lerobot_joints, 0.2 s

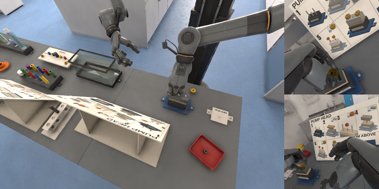R joints 34 67 -94 97 50 26 69, 435 -156 971, -17 82 -55, 98 19 -1, 62, tips 17 7 124, 27 86 124, 6 86 124, -13 40 66. L joints 16 28 -71 89 -14 -71 98, 445 70 891, -2 1 -100, -96 -29 1, 7, tips 16 -30 123, 25 -63 124, 6 -44 68, -13 -41 60. Torso joints 911. Base. Camera 783 196 1420, -39 -37 -85, -58 81 -8
{"right_j1.pos": 33.6, "right_j2.pos": 66.7, "right_j3.pos": -94.3, "right_j4.pos": 97.1, "right_j5.pos": 50.1, "right_j6.pos": 25.8, "right_j7.pos": 68.8, "right_grip.pos": 64, "right_thumb_x.pos": 16.9, "right_thumb_y.pos": 7.4, "right_thumb_z.pos": 123.5, "right_index_x.pos": 27.1, "right_index_y.pos": 85.9, "right_index_z.pos": 124.5, "right_middle_x.pos": 5.6, "right_middle_y.pos": 85.8, "right_middle_z.pos": 124.4, "right_ring_x.pos": -13.1, "right_ring_y.pos": 40.2, "right_ring_z.pos": 66.4, "left_j1.pos": 15.6, "left_j2.pos": 27.6, "left_j3.pos": -71.0, "left_j4.pos": 89.4, "left_j5.pos": -14.0, "left_j6.pos": -70.6, "left_j7.pos": 97.6, "left_grip.pos": 8, "left_thumb_x.pos": 16.3, "left_thumb_y.pos": -29.7, "left_thumb_z.pos": 122.7, "left_index_x.pos": 25.0, "left_index_y.pos": -63.1, "left_index_z.pos": 124.0, "left_middle_x.pos": 5.6, "left_middle_y.pos": -44.3, "left_middle_z.pos": 68.1, "left_ring_x.pos": -13.3, "left_ring_y.pos": -40.6, "left_ring_z.pos": 59.9, "t1.pos": 910.5, "forward.pos": 0.0, "left.pos": 0.0, "turn_left.pos": 0.0}

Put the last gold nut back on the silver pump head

{"right_j1.pos": 33.6, "right_j2.pos": 66.6, "right_j3.pos": -94.2, "right_j4.pos": 97.1, "right_j5.pos": 50.2, "right_j6.pos": 25.5, "right_j7.pos": 68.8, "right_grip.pos": 65, "right_thumb_x.pos": 16.8, "right_thumb_y.pos": 7.6, "right_thumb_z.pos": 123.6, "right_index_x.pos": 27.0, "right_index_y.pos": 86.2, "right_index_z.pos": 124.2, "right_middle_x.pos": 5.6, "right_middle_y.pos": 85.9, "right_middle_z.pos": 124.4, "right_ring_x.pos": -13.1, "right_ring_y.pos": 40.2, "right_ring_z.pos": 66.5, "left_j1.pos": 20.6, "left_j2.pos": 39.2, "left_j3.pos": -76.8, "left_j4.pos": 94.0, "left_j5.pos": -9.4, "left_j6.pos": -49.0, "left_j7.pos": 81.3, "left_grip.pos": 0, "left_thumb_x.pos": 18.3, "left_thumb_y.pos": -44.7, "left_thumb_z.pos": 118.7, "left_index_x.pos": 24.0, "left_index_y.pos": -49.1, "left_index_z.pos": 120.0, "left_middle_x.pos": 5.6, "left_middle_y.pos": -44.3, "left_middle_z.pos": 66.1, "left_ring_x.pos": -13.2, "left_ring_y.pos": -40.6, "left_ring_z.pos": 58.8, "t1.pos": 910.2, "forward.pos": 0.0, "left.pos": 0.0, "turn_left.pos": 0.0}
